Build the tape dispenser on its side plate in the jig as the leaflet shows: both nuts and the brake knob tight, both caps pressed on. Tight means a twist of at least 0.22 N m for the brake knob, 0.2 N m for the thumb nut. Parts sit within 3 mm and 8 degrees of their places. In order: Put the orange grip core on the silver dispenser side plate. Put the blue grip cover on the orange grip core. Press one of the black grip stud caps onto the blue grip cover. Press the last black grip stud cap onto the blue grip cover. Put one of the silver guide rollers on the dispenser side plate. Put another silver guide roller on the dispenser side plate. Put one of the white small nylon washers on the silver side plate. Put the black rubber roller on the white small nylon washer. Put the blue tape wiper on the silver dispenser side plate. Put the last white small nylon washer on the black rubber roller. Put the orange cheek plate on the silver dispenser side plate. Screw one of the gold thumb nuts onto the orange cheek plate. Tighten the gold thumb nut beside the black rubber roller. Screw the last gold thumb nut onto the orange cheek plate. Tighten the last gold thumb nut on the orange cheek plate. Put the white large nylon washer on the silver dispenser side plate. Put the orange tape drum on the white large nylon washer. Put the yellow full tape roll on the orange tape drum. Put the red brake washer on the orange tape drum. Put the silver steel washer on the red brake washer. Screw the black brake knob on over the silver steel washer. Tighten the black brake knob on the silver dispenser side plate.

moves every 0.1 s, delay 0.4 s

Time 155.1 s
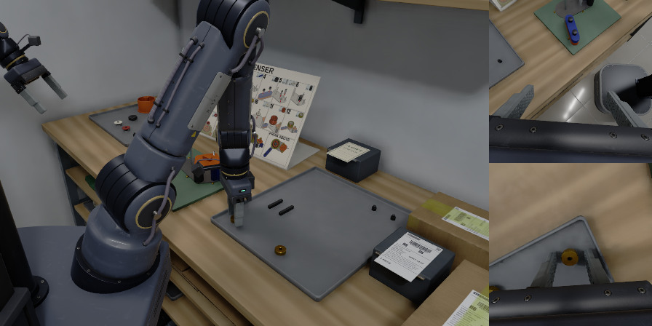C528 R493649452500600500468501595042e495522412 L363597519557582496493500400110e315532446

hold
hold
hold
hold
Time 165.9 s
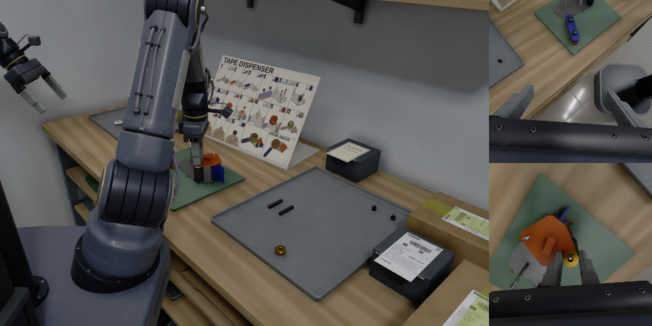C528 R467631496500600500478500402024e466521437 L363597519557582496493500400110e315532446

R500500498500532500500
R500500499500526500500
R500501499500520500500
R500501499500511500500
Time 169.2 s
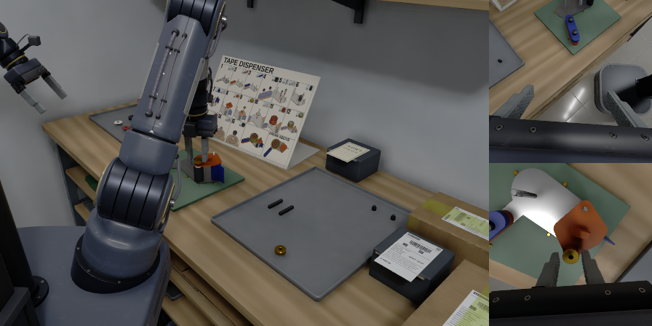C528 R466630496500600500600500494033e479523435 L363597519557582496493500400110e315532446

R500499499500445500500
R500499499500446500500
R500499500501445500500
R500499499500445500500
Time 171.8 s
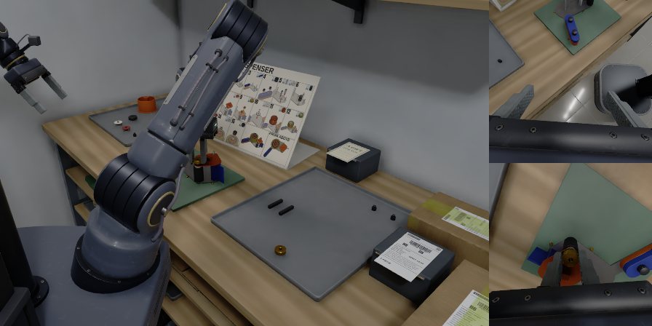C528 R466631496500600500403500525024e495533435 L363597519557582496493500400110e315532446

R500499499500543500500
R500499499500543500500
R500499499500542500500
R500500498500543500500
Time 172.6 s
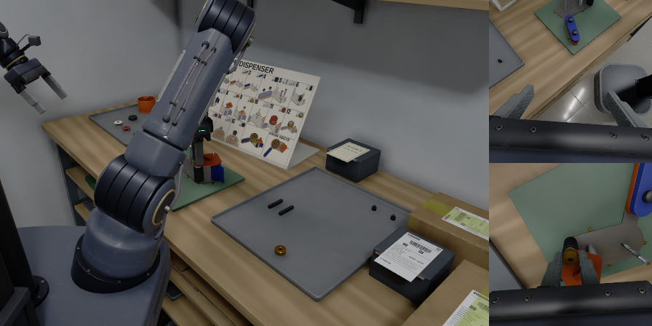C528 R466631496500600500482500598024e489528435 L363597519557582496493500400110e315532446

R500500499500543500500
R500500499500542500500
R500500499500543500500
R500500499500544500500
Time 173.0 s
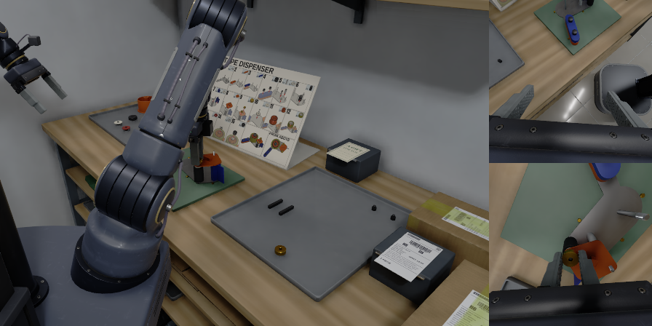C528 R466631496500600500543500590024e485526435 L363597519557582496493500400110e315532446

R500500499500542500500
R500500500500542500500
R500500500500543500500
R500501500500543500500
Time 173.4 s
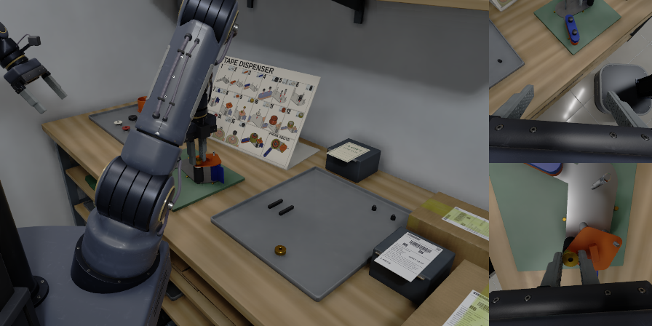C528 R466631496500600500587500549024e481525436 L363597519557582496493500400110e315532446

R500501500500542500500
R500501499500543500500
R500501500500542500500
R500501500500543500500e493499502
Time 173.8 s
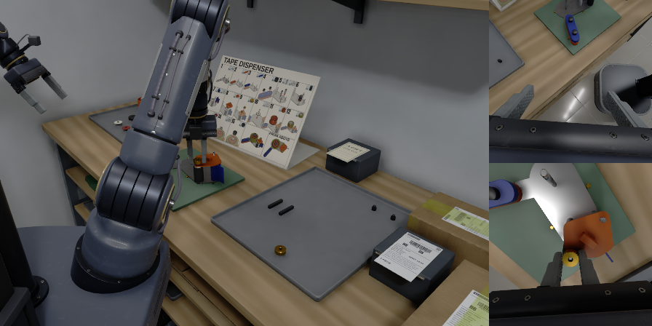C528 R466632496500600500599500490024e477523436 L363597519557582496493500400110e315532446

R500501500500542500500
R500500500500543500500
R499500500500543500500
R499500499501542500500
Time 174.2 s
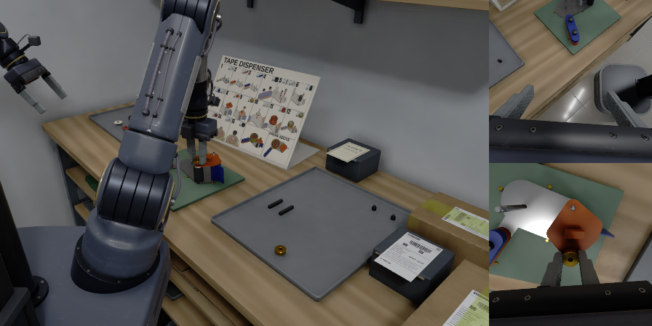C528 R466632496500600500580500440024e474522436 L363597519557582496493500400110e315532446

R499500499501543500500
R499500499500543500500
R499501499500542500500
R499501499500543500500
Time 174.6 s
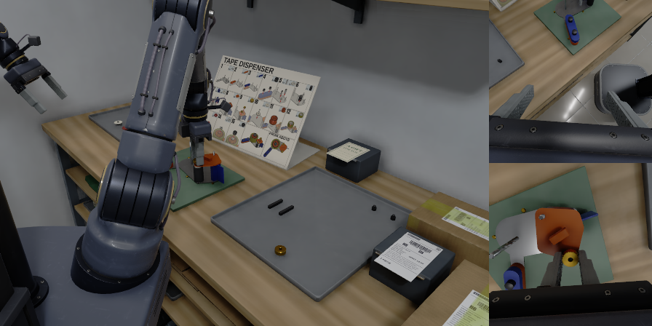C528 R466632496500600500531500405024e470521437 L363597519557582496493500400110e315532446

R499501499500543500500
R499501499500542500500
R499501500500541500500
R499500500500535500500
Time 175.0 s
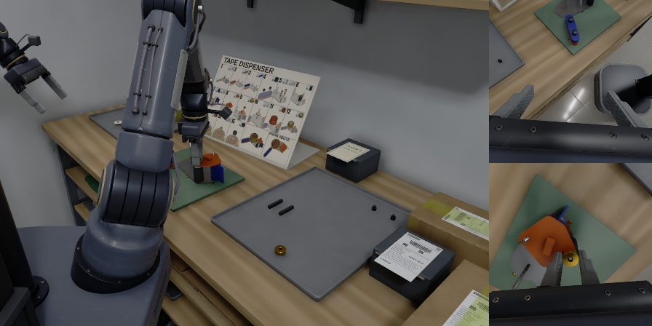C528 R466632496500600500470500405024e464521437 L363597519557582496493500400110e315532446

R499500499500525500500
R499500499500513500500
hold
hold
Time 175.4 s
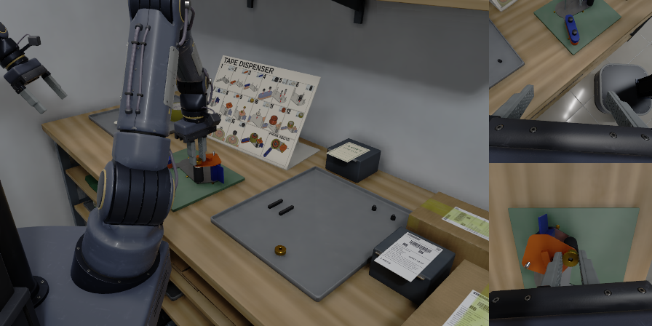C528 R466632496500600500418500442024e459520438 L363597519557582496493500400110e315532446

R499500499500500500515
R499500499500500500509
hold
hold
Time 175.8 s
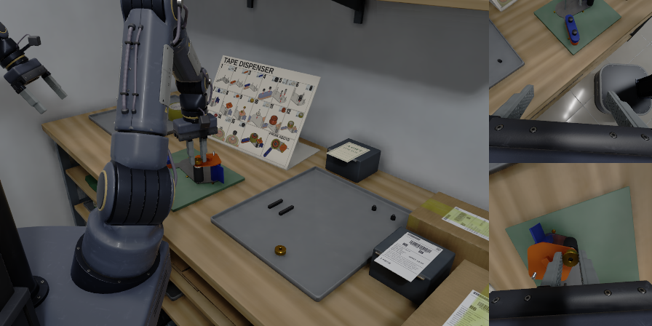C528 R466632496500600500412500453024e458520438 L363597519557582496493500400110e315532446

hold
hold
R501499499500499500500
R501497499500495500500
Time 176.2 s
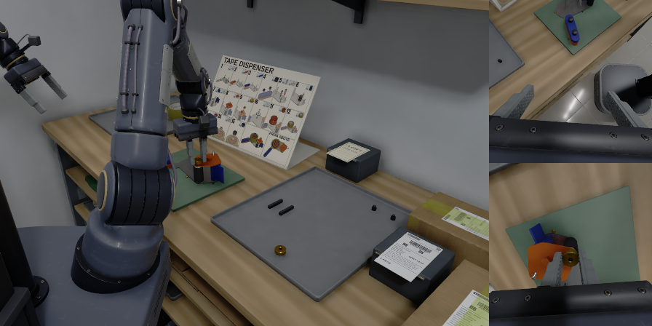C528 R466632496500600500412500453038e457520438 L363597519557582496493500400110e315532446

R501495499501489500500
R501496499500476501500
R501498500500463501500
R501499500500453500500
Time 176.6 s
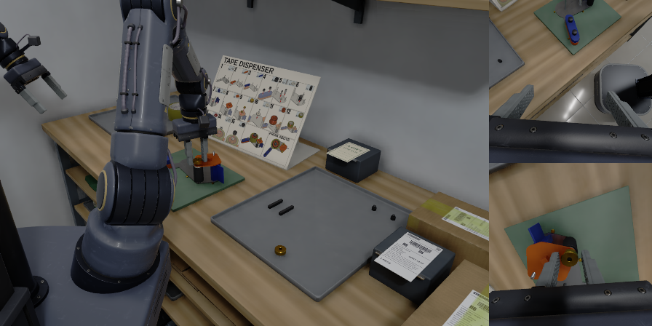C528 R466631496501600500413500450033e458520438 L363597519557582496493500400110e315532446

R500499499500448500500
R500499499500446500500
R500499500500446500500
R500499499500445500500
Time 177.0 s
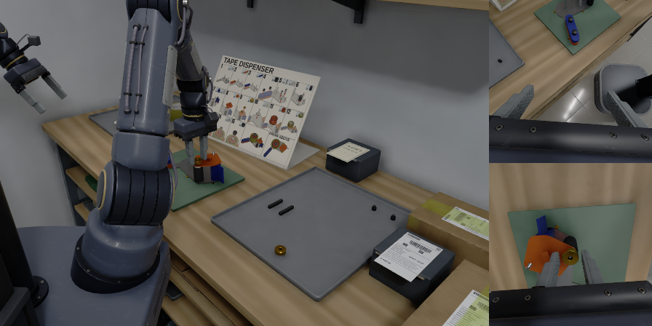C528 R466630496500600500438500421033e463520437 L363597519557582496493500400110e315532446

R500499499500445500500
R500499498500445500500e518504499
R500499499500444500500e517504499
R501500499500445501500
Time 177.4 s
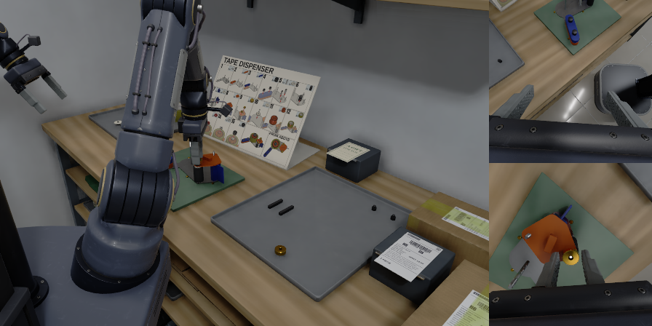C528 R466630496500600500521500402033e469521436 L363597519557582496493500400110e315532446

R500500499500446501500
R500500499500445500500
R500499499500446500500
R500500499500446500500
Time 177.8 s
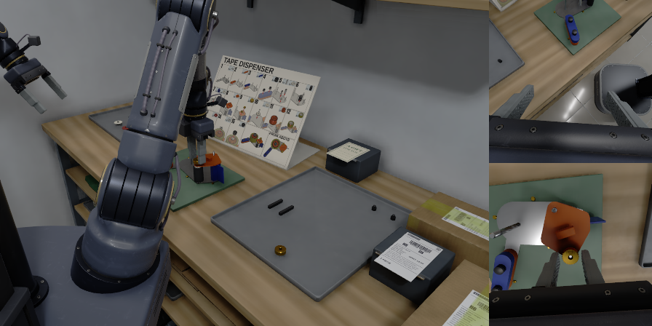C528 R466630496500600500579500439033e475522435 L363597519557582496493500400110e315532446

R500500499500446500500
R499500499500444500500
R500499500500445500500
R500499500500445500500
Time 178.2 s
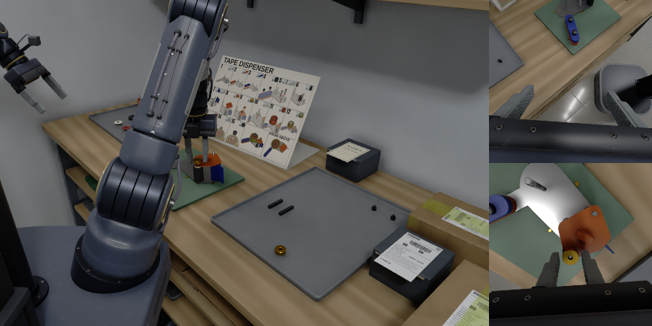C528 R466630496500600500599500512033e480524435 L363597519557582496493500400110e315532446

R500499500500446500500
R500499500501446500500
R500499499500446500500
R500500499500445500500
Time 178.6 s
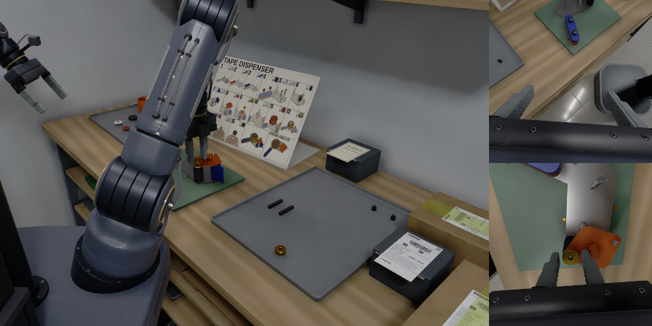C528 R466630496500600499551501586033e484526435 L363597519557582496493500400110e315532446

R500500499500445500500
R500500499500445500500
R500500499500446500500
R500502499500449500500
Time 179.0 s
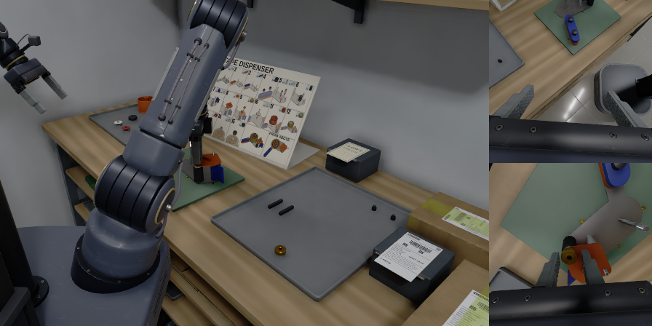C528 R466630496500600500476501597033e488528435 L363597519557582496493500400110e315532446

R500502499500455501500
R500502499500469500500
R500502499500483500500
R499501499500493500500
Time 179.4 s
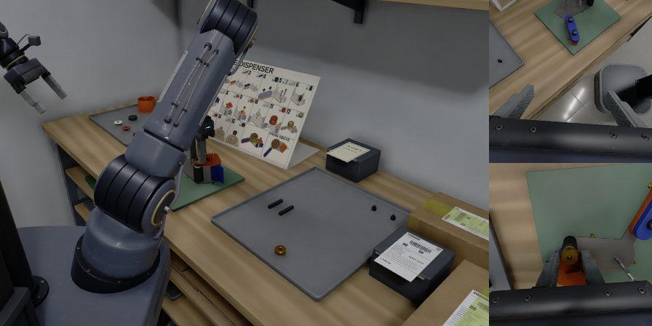C528 R466631496501600500415501553033e493531435 L363597519557582496493500400110e315532446

R500500499500498500479
hold
hold
hold
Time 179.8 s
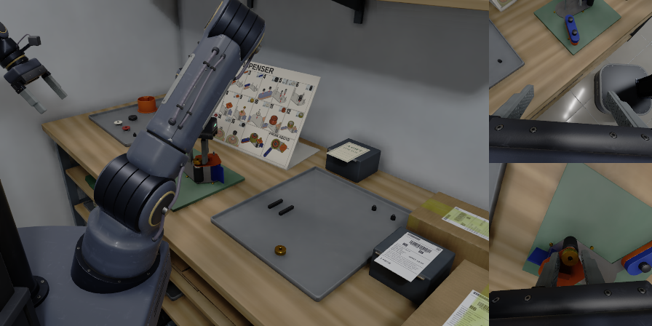C528 R466632496500600500403501524033e494532436 L363597519557582496493500400110e315532446

hold
hold
hold
hold
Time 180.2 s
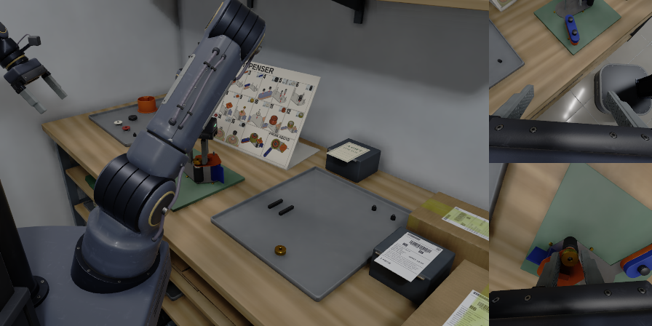C528 R466632496501600500403501524024e494532436 L363597519557582496493500400110e315532446

R499499499501508500500
R499499499501518500500
R499499499500530501500
R499499499500538501500
R499499499500541500500e495497501
R499499499500542500500
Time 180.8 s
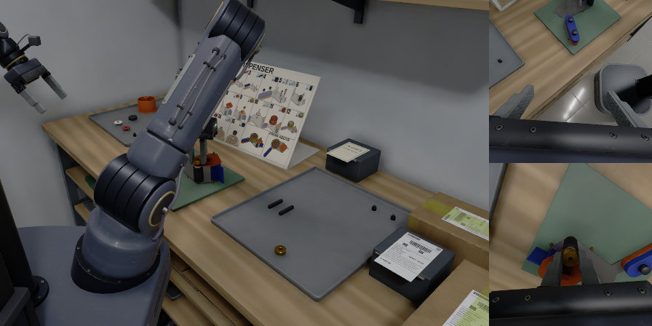C528 R466632496501600500405501531024e494532436 L364597519557582496493500400110e315532446

R499499499500544500500
R499499499500543500500
R499499500500542500500
R499499500500543500500
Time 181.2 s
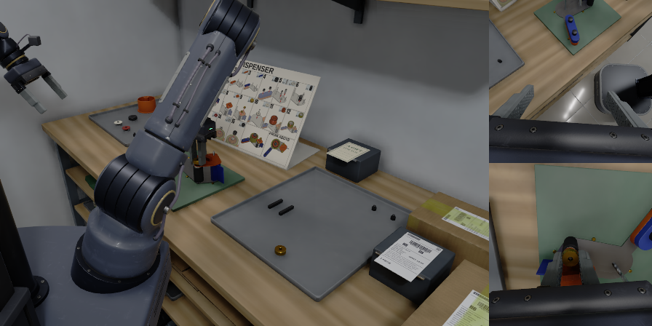C528 R466632496500600500441501580024e491530436 L364597519557582496493500400110e315532446

R499499500500543500500
R499499500500542500500
R499499500500542500500
R499499500501542500500
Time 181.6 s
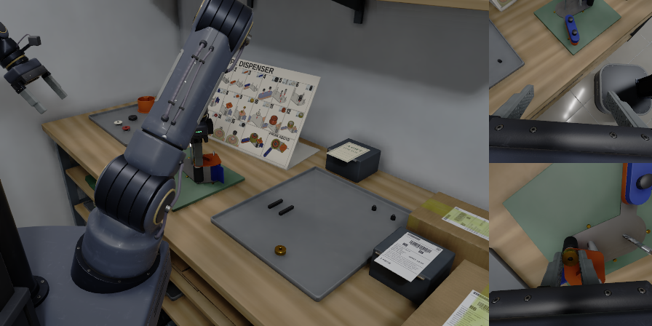C528 R466632496500600499499501600024e488528436 L364597519557582496493500400110e315532446

R499499500501543500500
R499499500500544500500
R499499500500543500500
R499499500501543500500
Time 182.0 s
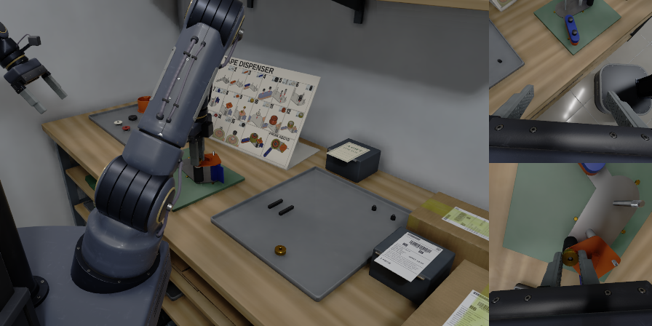C528 R466632496500600499549501587024e484526436 L364597519557582496493500400110e315532446

R499499500501543500500
R500500501501543500500
R500500501500543500500
R500500501500543500500
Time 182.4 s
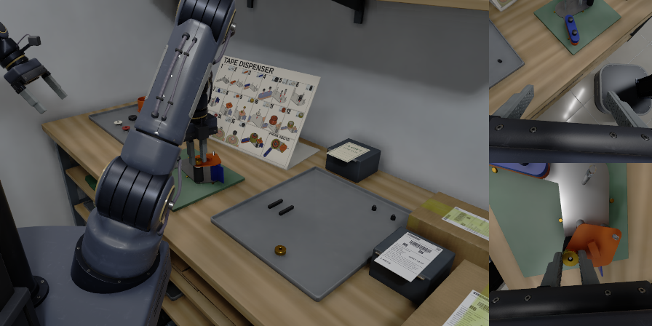C528 R466632496500600499594500535024e480525436 L363597519557582496493500400110e315532446

R500500501500543500500
R500500501501543499500
R500500500501542499500
R500500500501543500500
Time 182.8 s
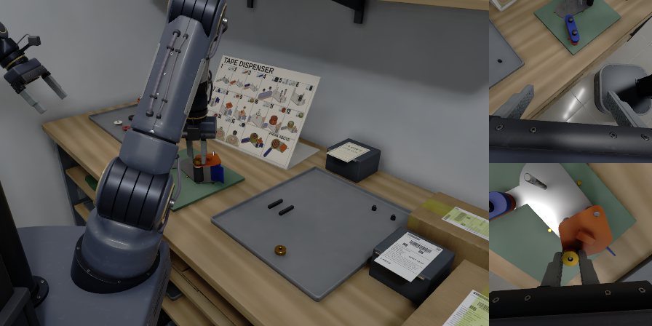C528 R466632496499600499597500474024e476523437 L363597519557582496493500400110e315532446

R500500500500542500500
R500500499500543500500
R500500499500543500500e492499502
R500500499500543500500
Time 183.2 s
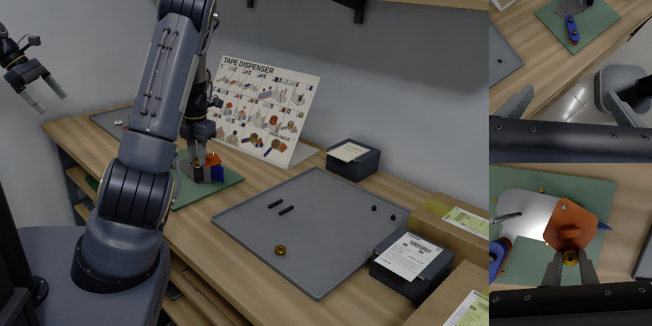C528 R466632496500600500570500429024e472522437 L363597519557582496493500400110e315532446

R501499499500542500500
R501499499500543500500
R501499499500542500500
R500500499500542500500
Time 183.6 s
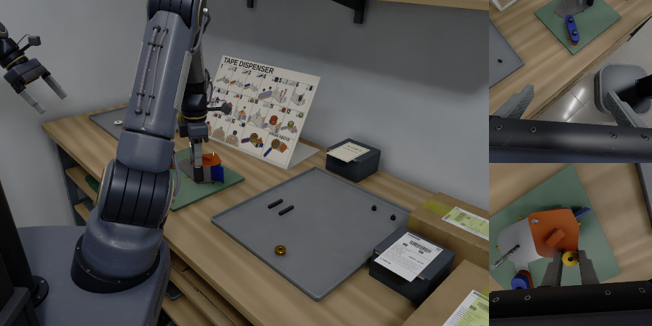C528 R466632496500600500508500400024e468521437 L363597519557582496493500400110e315532446

R500500499500542500500
R500500498500541500500
R500500498500535500500
R500500498500524500500
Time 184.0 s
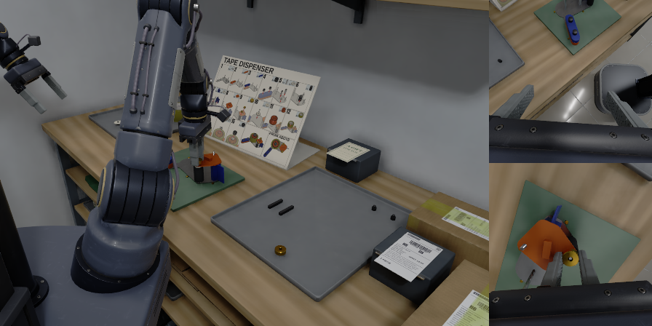C528 R466632496500600500448500414024e463520438 L363597519557582496493500400110e315532446

R500500499500513500500
R500500499500505500500
hold
hold
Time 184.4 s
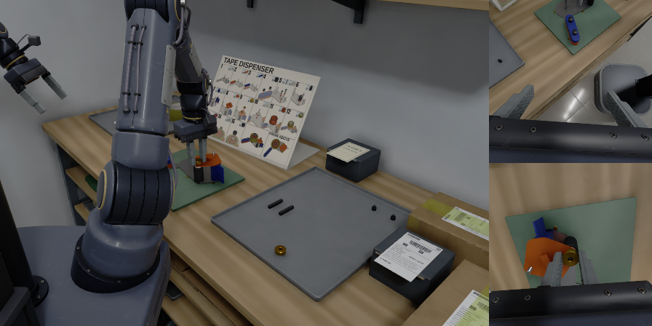C528 R466632496500600501414500449024e458520438 L363597519557582496493500400110e315532446

R500500499500500500514
R500500499500500500509
hold
hold
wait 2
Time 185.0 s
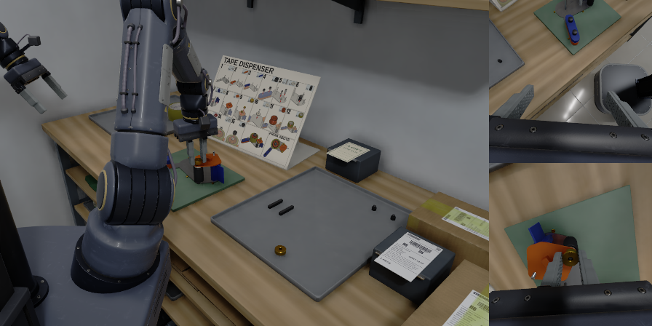C528 R466632496500600501412500453024e457520439 L363597519557582496493500400110e315532446

R501498499500497500500
R501495499500493500500
R500494499500483500500
R500496499500470500500
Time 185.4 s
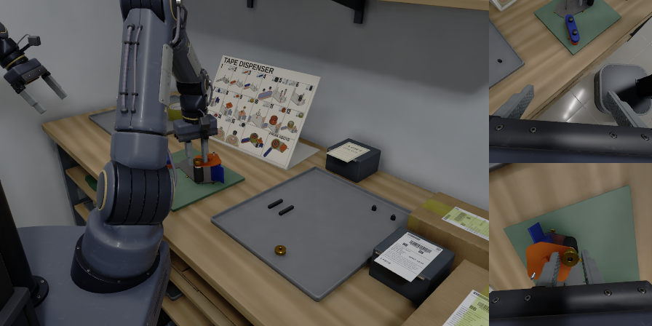C528 R466632496500600500412500453033e457520439 L363597519557582496493500400110e315532446

R500498499500458500500
R500499499500450500500
R500500499500446500500
R500500499500445500500
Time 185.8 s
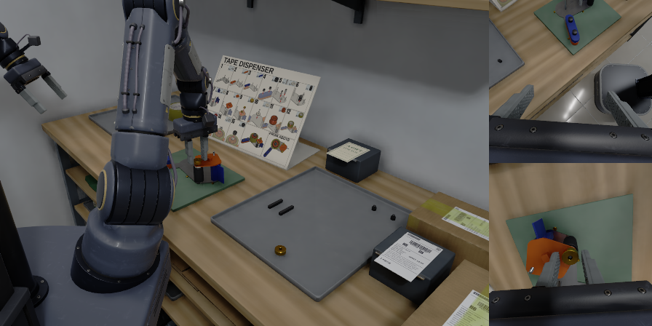C528 R466631496500600500431500427033e460520437 L363597519557582496493500400110e315532446

R500500499500444500500
R500499499500445500500
R500499499500445500500
R501499500500444500500
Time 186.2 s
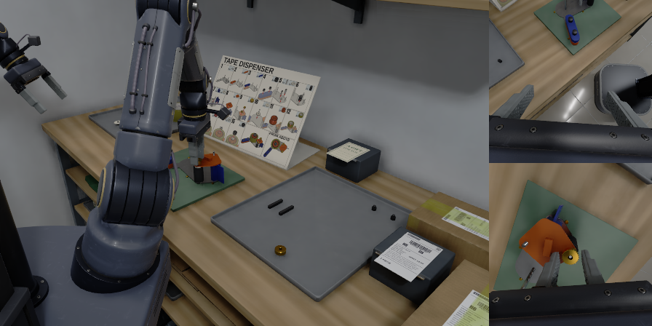C528 R466631496500600500502500400033e466520437 L363597519557582496493500400110e315532446

R501499500500446500500
R500499499500445500500
R499499499500446500500
R499500499500444500500
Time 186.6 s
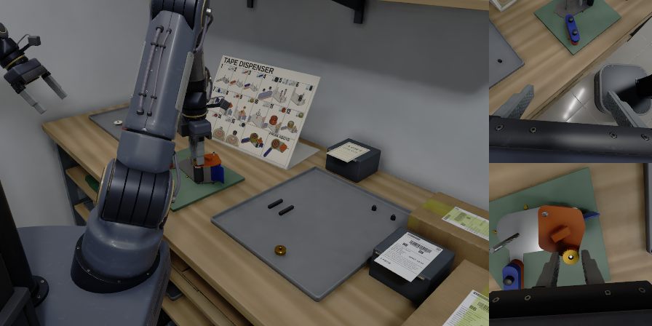C528 R466631496500600500573500431033e472522436 L363597519557582496493500400110e315532446

R500500499500445500500
R501500499500446500500
R501500499500445500500
R500499499500445500500
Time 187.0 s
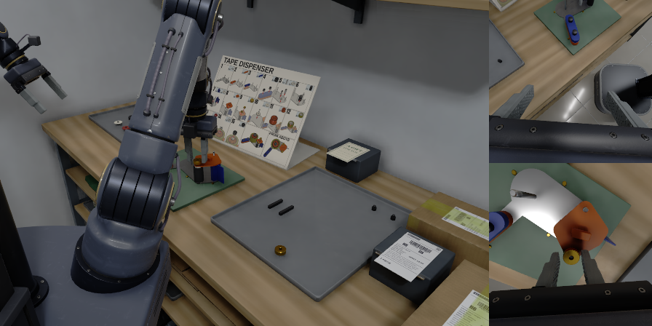C528 R466631496500600500600500494033e477523436 L363597519557582496493500400110e315532446

R500499499500445500500
R500499499500446500500e514507500
R500499499500445500500
R500499499500444500500
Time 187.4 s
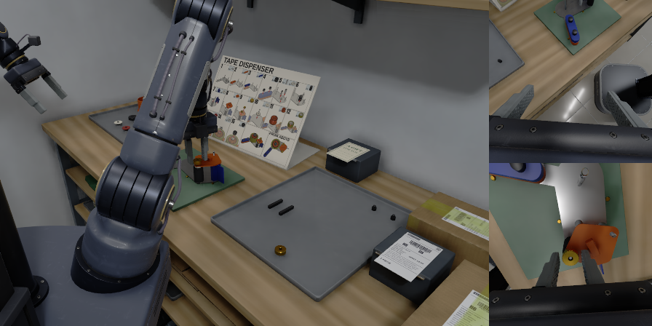C528 R466631496500600500568500574033e482525435 L363597519557582496493500400110e315532446

R500500499500445500500
R500500499500446500500
R500500499500445500500
R499499500500445500500
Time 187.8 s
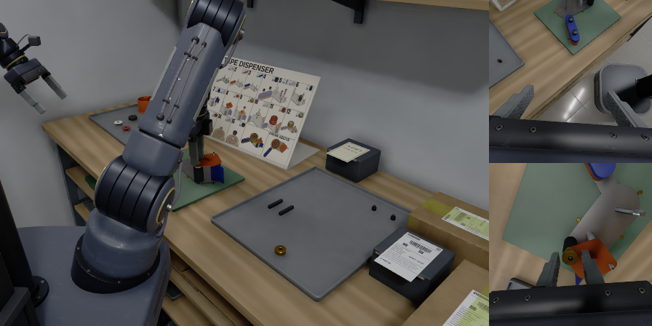C528 R466631496500600500495500600033e487527435 L363597519557582496493500400110e315532446

R499500500500448500500
R500502499500452500500
R501503499500462500500
R500502499500476500500
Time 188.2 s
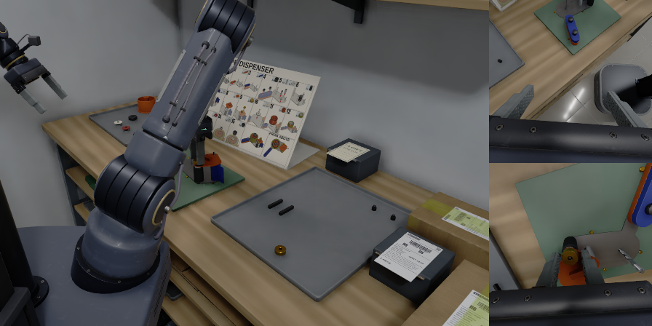C528 R466631496500600500426500567033e491530435 L363597519557582496493500400110e315532446

R500501499500488500500
hold
R500500499500499500479
R500500499
